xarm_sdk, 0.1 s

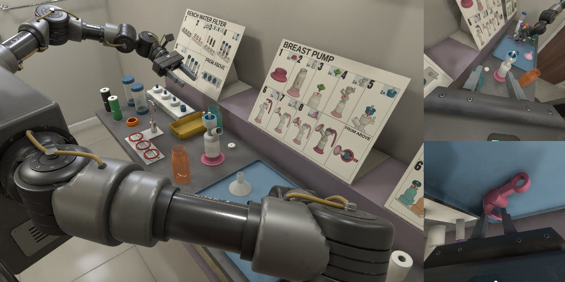R 530 -470 20, 63 -24 -74, 35 94 0, 29. L 662 129 242, 7 -88 -47, -100 -9 0, 51. Base. Camera -8 -644 710, 57 57 -59, 68 -74 -6
right.set_servo_cartesian([530.1, -470.4, 20.4, 179.8, 42.4, 159.1])
right.set_gripper_position(222)
left.set_servo_cartesian([661.6, 128.9, 241.7, 179.7, -62.1, -84.8])
left.set_gripper_position(394)
base.move(0.0, 0.0, 0.0)

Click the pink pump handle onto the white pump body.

right.set_servo_cartesian([530.3, -470.4, 21.2, 179.8, 42.5, 159.1])
right.set_gripper_position(0)
left.set_servo_cartesian([661.5, 128.9, 241.7, 179.6, -62.1, -84.7])
